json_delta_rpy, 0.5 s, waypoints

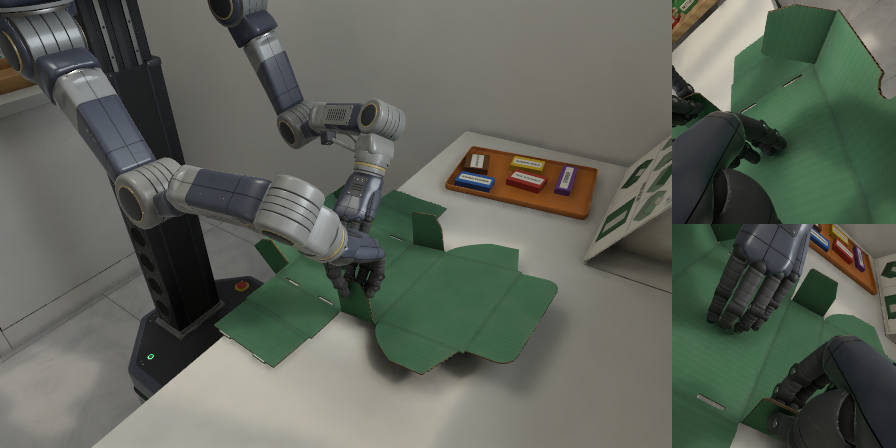R 596 -111 59, 0 0 -100, 9 100 0, 0, tips 15 39 124, 22 51 124, 6 52 126, -13 53 122, -28 49 109. L 498 30 16, 1 -1 -100, -15 99 -1, 88, tips 14 4 125, 21 -98 126, 7 -100 125, -12 -100 122, -27 -98 105. Base. Camera 929 -551 565, -51 64 -57, 80 60 -4

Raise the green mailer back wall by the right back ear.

{"right": {"position": {"x": -52.0, "y": 1.5, "z": -21.8}, "rotation": {"roll": -1.4, "pitch": -20.3, "yaw": 0.1}, "thumb": {"thumb_x": 4.9, "thumb_y": 34.1, "thumb_z": -17.7}, "index": {"index_x": -2.0, "index_y": -15.4, "index_z": -7.8}, "middle": {"middle_x": -0.6, "middle_y": -12.2, "middle_z": -6.7}, "ring": {"ring_x": 1.1, "ring_y": -5.9, "ring_z": -2.4}, "little": {"little_x": 0.1, "little_y": 0.0, "little_z": 0.0}}, "left": {"position": {"x": -1.1, "y": 2.9, "z": -11.7}, "rotation": {"roll": 0.4, "pitch": 0.6, "yaw": 0.3}, "grip": 0.92, "thumb": {"thumb_x": 1.0, "thumb_y": -0.1, "thumb_z": -0.2}, "middle": {"middle_x": -2.1, "middle_y": -1.7, "middle_z": 1.1}, "ring": {"ring_x": 0.1, "ring_y": -0.2, "ring_z": 0.0}, "little": {"little_x": -0.3, "little_y": -1.2, "little_z": -1.1}}, "base": {"forward": 0.0, "left": -0.3, "turn_left": 0.0}}
